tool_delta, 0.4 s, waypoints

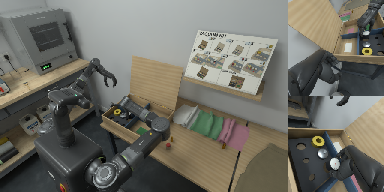R -163 824 871, 0 100 0, 1 0 100, 24, tips 15 19 124, 15 71 126, 6 45 63, -10 42 56, -22 42 51. L -324 726 1121, -1 98 -18, -100 -1 1, 31, tips 15 -23 124, 21 -70 125, 4 -70 125, -12 -70 121, -27 -72 109. Base. Camera 903, -3 60 80, 100 6 0

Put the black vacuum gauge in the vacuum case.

R500501518500500500485t503518496i502482496m500500500r500500500l500500500 L500500500500500500501t500501500i500500500r500500500l500500500 B500500500
